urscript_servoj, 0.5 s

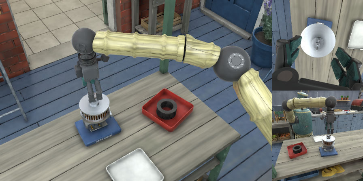R joints 124 12 58 57 -50 -91 -28, 915 -48 1026, 0 0 -100, -89 46 0, 85. Torso joints 403. Base. Camera 277 428 1808, 46 -53 -71, -75 -66 0
servoj([2.1726, 0.2133, 1.0057, 0.9917, -0.8666, -1.5843, -0.4840])
rq_move(61)
set_torso([0.403])
set_base([0.000, 0.000, 0.0000])

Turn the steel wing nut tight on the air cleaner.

servoj([2.1975, 0.1777, 1.0275, 0.8826, -0.8522, -1.6784, -0.5242])
rq_move(0)
set_torso([0.401])
set_base([0.000, 0.000, -0.0001])
